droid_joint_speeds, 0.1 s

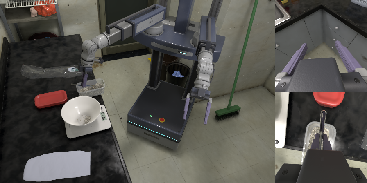R joints 16 64 80 -6 -76 24, 622 -355 77, 20 -16 -97, -62 -78 0, 9. L joints 10 4 26 1 -35 0, 666 279 170, 81 14 -57, 17 -99 0, 80. Torso joints 565. Camera 1329 259 901, -67 -27 -69, -41 91 5

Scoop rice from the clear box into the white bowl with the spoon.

[0.07, 0.045, 0.045, 0.17, -0.33, -0.10, 1.00, 0.00, 0.000, 0.000, 0.00, 0.00, 0.00, 0.00, 0.000]
